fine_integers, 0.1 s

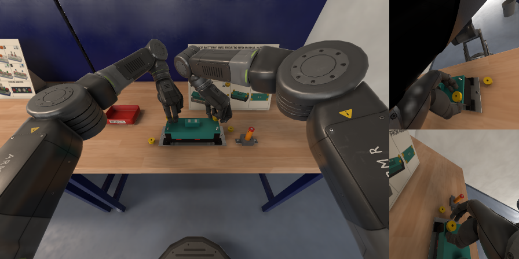R 562 -85 84, 0 0 -100, -38 -93 0, 34, tips 15 22 124, 24 71 125, 7 71 125, -10 40 66, -21 39 60. L 562 101 84, -1 0 -100, 87 50 -1, 34, tips 15 -22 124, 24 -71 125, 6 -72 125, -10 -41 66, -21 -39 60. Base. Head 0 36. Camera 166 1 414, 70 0 -71, 0 -100 0
56187,-8470,8399,30817,-6054,41,3362,1509,2242,12405,2360,7099,12538,651,7109,12503,-973,4000,6616,-2144,3920,5968,56177,10052,8404,-15767,-27133,74,3431,1483,-2213,12401,2418,-7134,12526,626,-7154,12486,-1002,-4051,6619,-2136,-3860,5984,0,0,0,16,6214

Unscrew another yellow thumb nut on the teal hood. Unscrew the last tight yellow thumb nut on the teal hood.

56242,-8502,8356,30837,-6018,36,3155,1516,2446,12406,2360,6799,12538,651,6809,12503,-979,4001,6598,-2126,3922,5969,56207,10025,8407,-15738,-27130,-10,3268,1476,-2414,12401,2418,-6834,12526,626,-6947,12484,-1008,-4064,6540,-2111,-3859,5993,8,-1,-2,22,6209
